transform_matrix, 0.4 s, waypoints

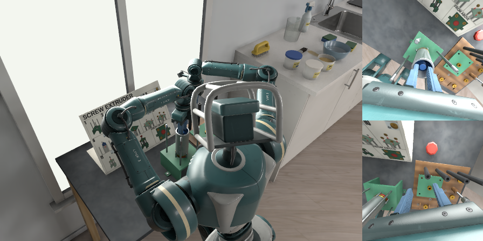R 480 -276 195, 1 0 -100, 35 -94 0, 51. L 349 -98 236, 0 0 -100, 39 -92 0, 22. Base. Camera -301 483 1090, 55 -49 -68, -65 -76 2
right matrix: 0.936 0.351 0.008 0.480 0.351 -0.937 -0.002 -0.276 0.007 0.004 -1.000 0.195; gripper: 0.051
left matrix: 0.923 0.386 -0.001 0.349 0.386 -0.923 0.000 -0.098 -0.001 -0.001 -1.000 0.236; gripper: 0.022
base: 0.000 0.000 0.000

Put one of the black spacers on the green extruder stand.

right matrix: 0.967 0.256 0.003 0.501 0.256 -0.967 -0.009 -0.289 0.000 0.009 -1.000 0.171; gripper: 0.035
left matrix: 0.902 0.431 0.001 0.349 0.431 -0.902 -0.002 -0.049 0.000 0.002 -1.000 0.269
